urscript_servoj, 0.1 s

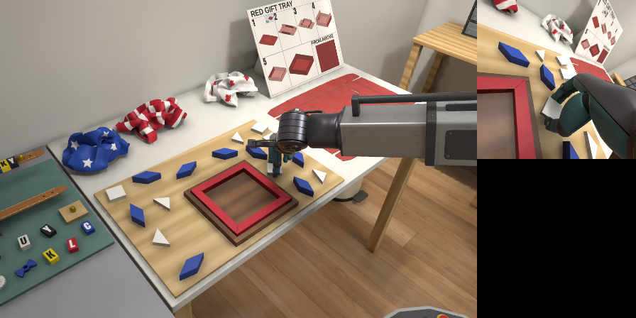R joints -39 73 130 -40 -64 85, 607 327 825, 1 -1 -100, 86 -51 2, 37, tips 15 20 122, 24 72 123, 7 72 123, -8 31 78, -18 32 70. Torso joints 701. Base. Camera -9 816 1492, 66 -40 -64, -49 -87 4
servoj([-0.6872, 1.2762, 0.130, -0.6925, -1.1251, 1.4840])
rq_move(155)
set_thumb([0.015, 0.020, 0.122])
set_index([0.024, 0.072, 0.123])
set_middle([0.007, 0.072, 0.123])
set_ring([-0.008, 0.031, 0.078])
set_little([-0.018, 0.032, 0.070])
set_torso([0.701])
set_base([0.000, 0.000, 0.0000])

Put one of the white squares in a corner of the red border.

rq_move(198)
set_thumb([0.016, 0.034, 0.119])
set_index([0.023, 0.065, 0.122])
set_middle([0.006, 0.065, 0.121])
set_ring([-0.008, 0.030, 0.074])
set_little([-0.017, 0.031, 0.066])
